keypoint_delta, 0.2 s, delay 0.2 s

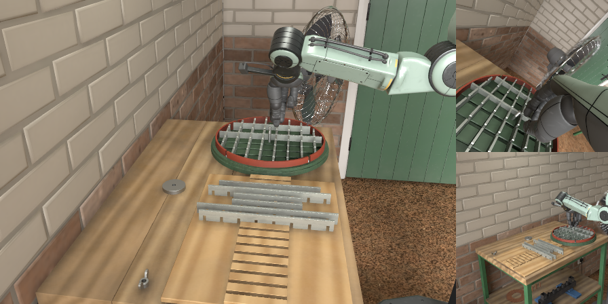R 130 418 1050, -1 100 7, 20 -7 98, 6, tips 19 44 148, 31 69 150, 8 69 150, -13 48 78. Base. Camera 514, 0 44 90, 100 1 0

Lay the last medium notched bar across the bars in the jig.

R483499418503499485505501494t500499501i500501500m500501500r500500501 B500500500
